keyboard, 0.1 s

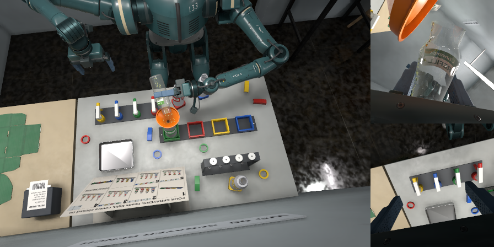R -361 735 498, 0 100 0, 99 0 13, 110. L -118 739 383, -98 -6 -21, 14 -90 -41, 49. Base. Camera 1021, -1 94 34, 100 1 0

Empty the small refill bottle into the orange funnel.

L> s1 i1 x8
